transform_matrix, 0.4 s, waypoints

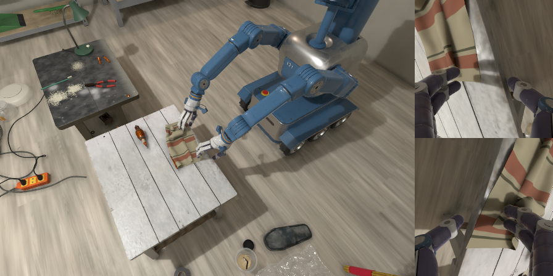R 775 -66 342, 49 23 -84, 76 36 54, 58, tips 0 -38 145, 12 37 147, -12 37 147. L 782 143 358, 48 -23 -85, -77 36 -53, 69, tips 0 44 145, 12 -42 146, -12 -42 147. Camera 1062 588 1266, -30 -48 -83, -85 52 1
right matrix: -0.424 0.760 0.492 0.775 0.906 0.358 0.226 -0.066 -0.004 0.542 -0.840 0.342; gripper: 0.058; thumb: 0.000 -0.038 0.145; index: 0.012 0.037 0.147; middle: -0.012 0.037 0.147
left matrix: -0.426 -0.767 0.479 0.782 -0.905 0.358 -0.232 0.143 0.006 -0.532 -0.846 0.358; gripper: 0.069; thumb: 0.000 0.044 0.145; index: 0.012 -0.042 0.146; middle: -0.012 -0.042 0.147

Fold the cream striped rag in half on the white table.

right matrix: -0.423 0.745 0.516 0.766 0.906 0.346 0.244 -0.083 0.003 0.570 -0.821 0.347; gripper: 0.045; thumb: 0.000 -0.030 0.144; index: 0.012 0.029 0.146; middle: -0.012 0.029 0.146
left matrix: -0.426 -0.776 0.466 0.782 -0.905 0.363 -0.223 0.143 0.003 -0.516 -0.856 0.348; gripper: 0.070; index: 0.012 -0.043 0.146; middle: -0.012 -0.043 0.147
